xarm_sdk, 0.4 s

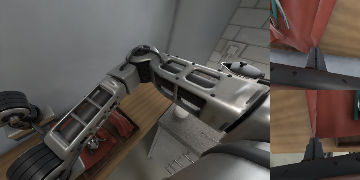R 199 158 45, 1 28 -96, 39 -89 -25, 2. L 408 235 52, 23 20 -95, -40 91 9, 2. Base. Head -22 45. Camera 115 -31 449, 66 -27 -71, -38 -93 0
right.set_servo_cartesian([199.2, 157.9, 44.5, -165.2, -7.0, 21.8])
right.set_gripper_position(13)
left.set_servo_cartesian([407.9, 234.9, 52.4, 174.5, 17.0, -158.1])
left.set_gripper_position(12)
base.move(0.0, 0.0, 0.0)
head.move(-22.0, 45.0)

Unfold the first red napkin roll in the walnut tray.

right.set_servo_cartesian([198.3, 162.4, 32.2, -164.2, -5.4, 22.1])
right.set_gripper_position(0)
left.set_servo_cartesian([401.9, 246.5, 42.6, 181.6, 16.7, -156.0])
left.set_gripper_position(0)
base.move(0.1, 0.0, 0.0)
